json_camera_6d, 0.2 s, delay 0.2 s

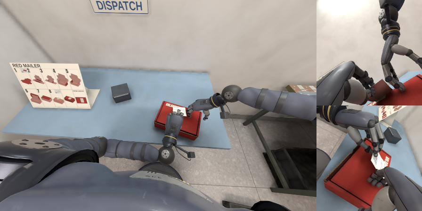R 224 66 610, 11 64 76, -93 -20 31, 65, tips 15 7 124, 21 87 125, 4 86 125, -12 88 122, -28 90 109. L 115 49 573, 26 -35 90, -16 90 40, 0, tips 15 -39 124, 23 -50 125, 6 -48 124, -10 -43 56, -22 -42 50. Base. Camera 1437, 0 -58 -82
{"right": {"position": [0.224, 0.066, 0.610], "rotation": [-0.351, 0.738, -0.576, -0.930, -0.203, 0.306], "gripper": 0.065, "thumb": [0.015, 0.007, 0.124], "index": [0.021, 0.087, 0.125], "middle": [0.004, 0.086, 0.125], "ring": [-0.012, 0.088, 0.122], "little": [-0.028, 0.090, 0.109]}, "left": {"position": [0.115, 0.049, 0.573], "rotation": [0.951, 0.250, -0.180, -0.160, 0.901, 0.402], "gripper": 0.000, "thumb": [0.015, -0.039, 0.124], "index": [0.023, -0.050, 0.125], "middle": [0.006, -0.048, 0.124], "ring": [-0.010, -0.043, 0.056], "little": [-0.022, -0.042, 0.050]}, "base": [0.000, 0.000, 0.000]}

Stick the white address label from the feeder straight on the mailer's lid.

{"right": {"position": [0.226, 0.071, 0.616], "rotation": [-0.352, 0.731, -0.585, -0.928, -0.189, 0.322], "gripper": 0.070, "thumb": [0.015, 0.006, 0.124], "index": [0.021, 0.087, 0.125], "middle": [0.003, 0.097, 0.126], "ring": [-0.012, 0.087, 0.122], "little": [-0.028, 0.090, 0.109]}, "left": {"position": [0.115, 0.045, 0.569], "rotation": [0.955, 0.238, -0.178, -0.151, 0.904, 0.400], "gripper": 0.000, "thumb": [0.016, -0.062, 0.114], "index": [0.020, -0.038, 0.119], "middle": [0.005, -0.038, 0.118], "ring": [-0.010, -0.044, 0.056], "little": [-0.022, -0.042, 0.050]}, "base": [0.000, 0.000, 0.000]}
